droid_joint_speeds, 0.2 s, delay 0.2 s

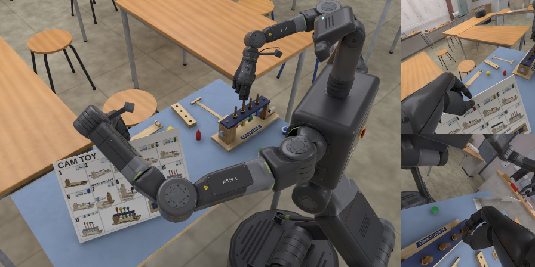R joints 106 61 -110 114 -53 57 114, 364 -171 946, 3 4 -100, -24 97 3, 3, tips 14 37 124, 22 55 125, 4 55 126, -10 40 66, -22 40 60. L joints 86 56 -64 69 112 -82 -21, 538 327 1053, -22 -26 -94, -76 65 0, 0, tips 15 -38 125, 16 -55 126, 6 -43 74, -10 -40 66, -21 -39 59. Torso joints 279. Base. Camera -96 866 1878, 38 -58 -72, -84 -54 0

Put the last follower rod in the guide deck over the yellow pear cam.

[-0.21, -0.03, -0.07, -0.05, -0.11, -0.17, -0.12, 1.00, 0.000, 0.000, 0.000, 0.000, 0.000, 0.000, 0.000, 0.000, 0.000, 0.000, 0.000, 0.000, 0.000, 0.000, 0.000, 0.00, 0.00, 0.00, 0.00, 0.00, 0.00, 0.00, 1.00, 0.000, 0.000, 0.000, 0.000, 0.000, 0.000, 0.000, 0.000, 0.000, 0.000, 0.000, 0.000, 0.000, 0.000, 0.000, 0.000, 0.000, 0.000, 0.00]
